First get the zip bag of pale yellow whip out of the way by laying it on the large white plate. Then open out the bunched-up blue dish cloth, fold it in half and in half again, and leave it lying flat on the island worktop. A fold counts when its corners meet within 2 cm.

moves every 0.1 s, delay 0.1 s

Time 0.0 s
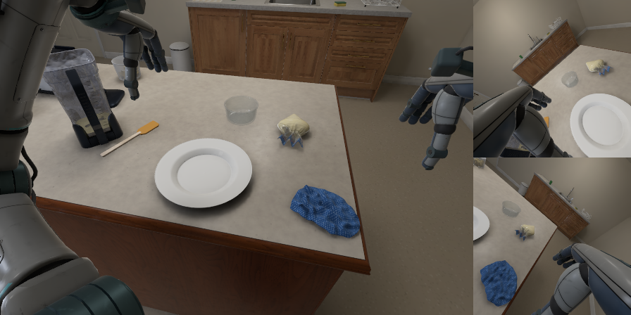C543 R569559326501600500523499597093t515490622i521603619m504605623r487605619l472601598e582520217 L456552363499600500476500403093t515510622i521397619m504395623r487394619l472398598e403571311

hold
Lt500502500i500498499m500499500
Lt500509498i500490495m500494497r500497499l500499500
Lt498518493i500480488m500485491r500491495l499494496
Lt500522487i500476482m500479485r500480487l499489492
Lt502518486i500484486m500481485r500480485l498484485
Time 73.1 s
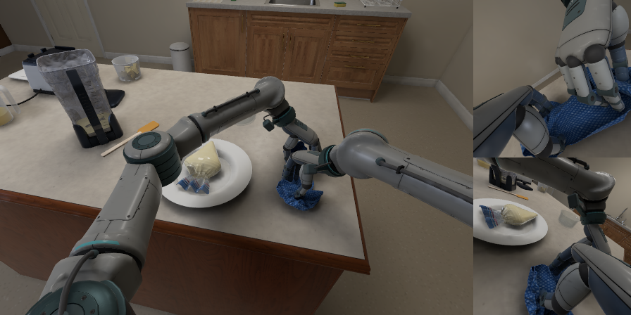C543 R533617351480598493474501596038t515521622i521574623m504574623r488574620l473574607e585555255 L546624377501599486403504522042t515481622i521424623m504424623r487424620l472421607e458581337

Rt500506500i500493500m500494500r500495500l500493500
R500501501497499500500t500505500i500493500m500494500r500495500l501500500
Rt500505500i500493499m500494500r500495500l500491500 Lt500503501
Rt500505500i500493499m500494500r500495500l500494500
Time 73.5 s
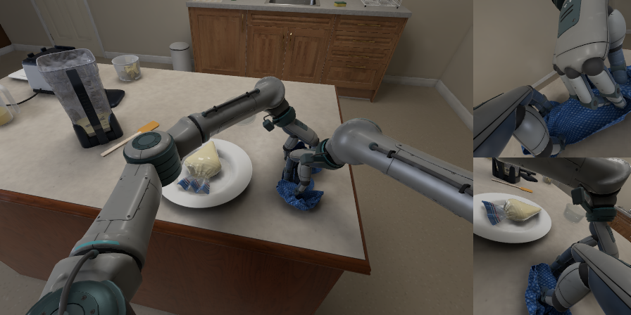C543 R533618351483597483471512595022t515529622i521564623m504566623r488567620l473566608e582556258 L546624377501599486403504522042t515481621i521424623m504424623r487424620l472421607e458581337

Rt500506499m500494499r500495500l500491499 Lt500498500i500501500m500501500r500505500l500506501
Rt500506500m500494500r500495500l500493499 Lt501492499i500504500m500502500
Ri500496499m500495500r500495500 Lt501487498i500507500m500504499
Rt500504500i500496499m500496500r500495500l500498500 Lr500502500
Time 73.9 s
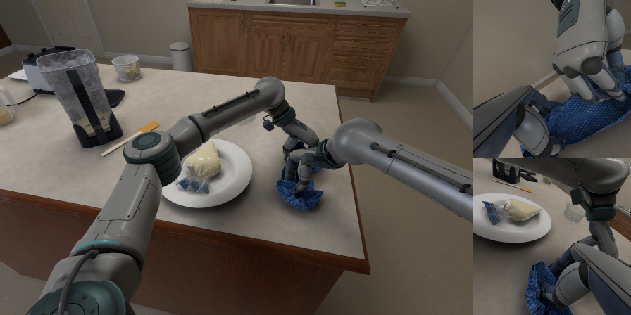C543 R533618351483597483471512595009t515535622i521559622m504558623r488561620l472555607e582556258 L546624377501599486403504522038t516478621i521426623m504425623r487428620l472427608e458581336

Rt499505500i500496499m500495500r500495500l501496499 Lt500495500i500503500m500503500r500503500l500502500
R500501501t499506499m500495500r500495500 Lt500500501m500503501r500504500l500504500
Rt500506499i500498499m500495500r500495500 Lt499503501r500504500l500504500
Rt500505500i500497499m500495500r500494500 Lr500503500l500503500
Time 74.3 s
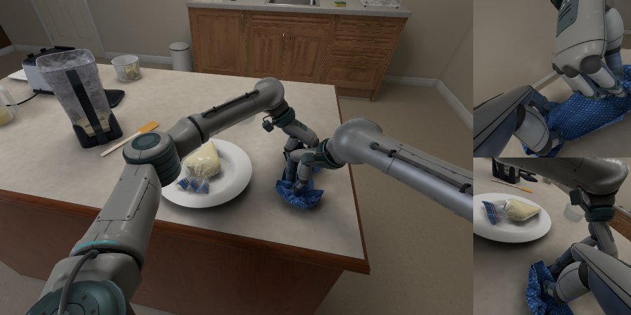C543 R533618351483597483471512595000t515541622i521555621m504552623r488555620l473551606e582556258 L546624377502599486403505522026t516470620i521431623m504428622r487431620l472430608e457581337

Rt500505500i500498500m500495500r500494500l500499500 Lt499503501m500503500r500503500l500502500
Rt500506499i500505501r500495500
Rt500507499i500501500 Lt500503501m500502500
Ri500496499m500496498 Ll500501500
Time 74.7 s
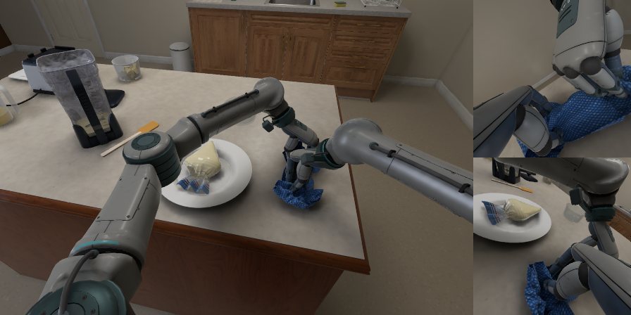C543 R533618351483597483471512595000t515542623i521556621m504551625r488548620l472550606e582556258 L546624377502599486403505522026t516471621i521431623m504430622r487435620l472432608e457581337

Ri500497499
Rt500503498i500502501
Ri500496499
hold
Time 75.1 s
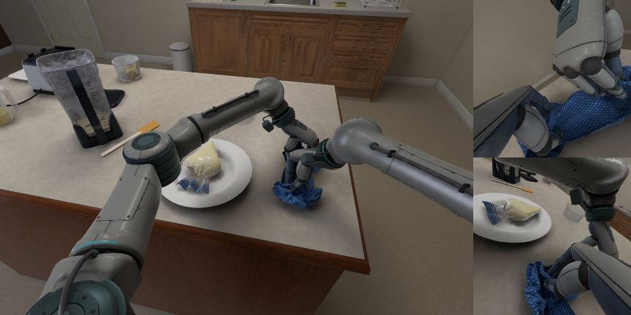C543 R533618351483597483471512595000t515542623i521556621m504551624r488548620l472550606e582556258 L546624377502599486403505522027t516471621i521431623m504430622r487435620l472433608e457581337

Rt500503499
Rt500503499i500495499 Li500499500
Rt500506497i499497499m500496498 Lt499504501
Rt501511495i499495498m500495497
Rt501516493i499493497m501494497
hold
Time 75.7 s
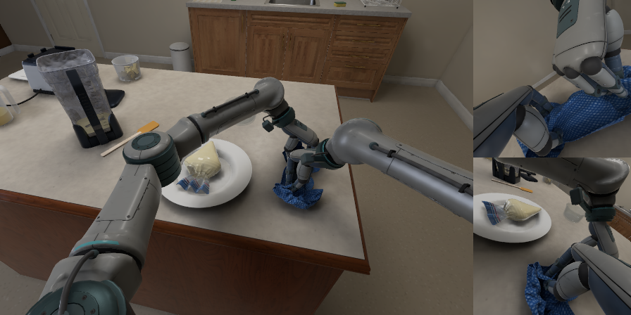C543 R533618351483597483471512595000t515542623i521553620m503549623r488548620l472550606e582556258 L546624377502599486403505522027t516471621i521430623m504430622r487435620l472433608e457581337

hold
R498494499501502500500i499493498
R497488496502505500500e504489493
R496486495503505500500 Le501506500
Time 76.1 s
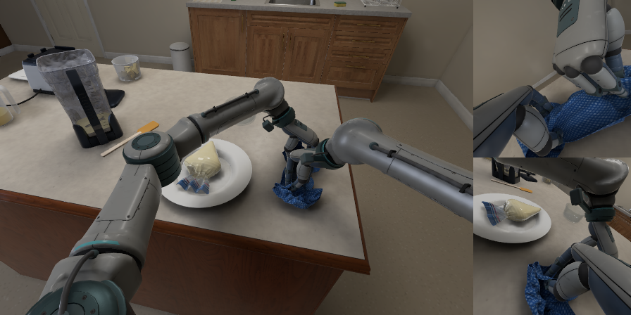C543 R532616351483597484473511596000t515542623i522553621m505550624r488548620l472550606e582554256 L546624377502599486403505522027t516472621i521430623m504430622r487435620l472433608e457581336

R496486494503505501500
R496489492504506500500
R494492489506506500500
R493495487507505500500
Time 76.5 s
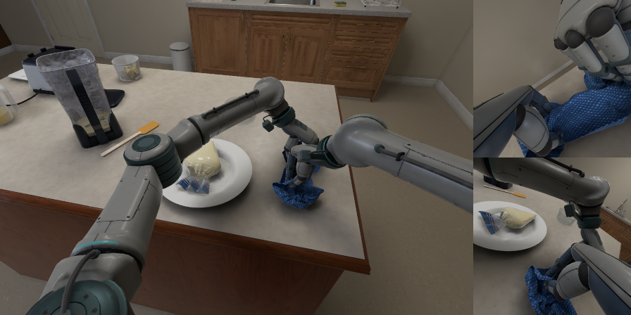C543 R530610348481598492482505598000t515542623i521553621m505549624r488548620l472550606e584546251 L546624377502599486403505522028t515472621i521430623m504430622r487435620l472433608e457582336

R494497486507505500500
R494500486507505499500
R494502485508505499500
R494505486508505500500e476467486
